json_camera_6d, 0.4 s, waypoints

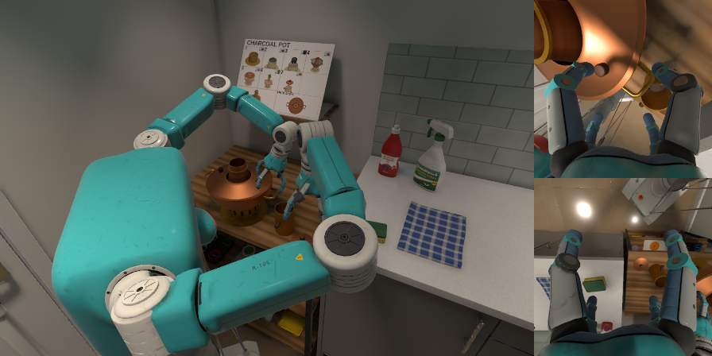R 118 83 801, 6 81 58, -29 -54 79, 126, tips 0 -73 123, 72 0 123, 0 72 123, -72 0 123. L 8 10 1145, -26 73 63, 67 -34 66, 100, tips 0 57 123, 56 0 123, 0 -56 123, -56 0 123. Base. Camera 882, -6 -81 -58
{"right": {"position": [0.118, 0.083, 0.801], "rotation": [-0.957, 0.211, -0.202, -0.286, -0.542, 0.790], "gripper": 0.126, "thumb": [0.000, -0.073, 0.123], "index": [0.072, 0.000, 0.123], "middle": [0.000, 0.072, 0.123], "ring": [-0.072, 0.000, 0.123]}, "left": {"position": [0.008, 0.010, 1.145], "rotation": [-0.696, -0.595, 0.403, 0.670, -0.335, 0.662], "gripper": 0.100, "thumb": [0.000, 0.057, 0.123], "index": [0.056, 0.000, 0.123], "middle": [0.000, -0.056, 0.123], "ring": [-0.056, 0.000, 0.123]}, "base": [0.000, 0.000, 0.000]}

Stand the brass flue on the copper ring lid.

{"right": {"position": [0.118, 0.083, 0.801], "rotation": [-0.956, 0.211, -0.201, -0.286, -0.542, 0.790], "gripper": 0.126, "thumb": [0.000, -0.073, 0.123], "index": [0.072, 0.000, 0.123], "middle": [0.000, 0.072, 0.123], "ring": [-0.072, 0.000, 0.123]}, "left": {"position": [0.048, 0.043, 1.130], "rotation": [-0.302, -0.678, 0.670, 0.940, -0.092, 0.329], "gripper": 0.100, "thumb": [0.000, 0.056, 0.123], "index": [0.057, 0.000, 0.124], "middle": [0.000, -0.057, 0.124], "ring": [-0.057, 0.000, 0.123]}, "base": [0.000, 0.000, 0.000]}
